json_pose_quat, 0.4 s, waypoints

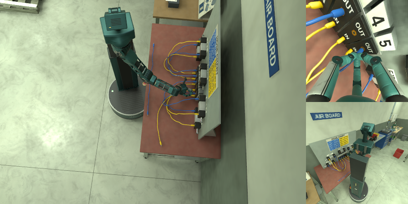R 365 509 116, 23 74 -63, 92 4 38, 0, tips 0 -9 154, 5 3 152, -9 5 154. Base. Camera 973 -48 2122, -29 10 -95, 25 97 3
{"arm": {"position": [0.365, 0.509, 0.116], "rotation": [0.160, -0.564, -0.704, -0.401], "gripper": 0.000, "thumb": [0.000, -0.009, 0.154], "index": [0.005, 0.003, 0.152], "middle": [-0.009, 0.005, 0.154]}, "base": [0.000, 0.000, 0.000]}

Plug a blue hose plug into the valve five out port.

{"arm": {"rotation": [0.161, -0.564, -0.700, -0.408], "thumb": [0.000, 0.002, 0.149], "index": [-0.003, -0.001, 0.148], "middle": [0.002, -0.001, 0.148]}}
